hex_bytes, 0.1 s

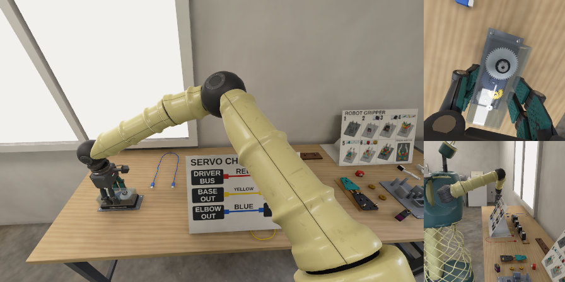R -402 606 434, 1 100 -1, 5 -1 -100, 57. Base. Head -6 37. Camera 1493, 0 60 80, 100 0 0

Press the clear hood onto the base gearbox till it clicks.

7FF801821800800800919800800800800800
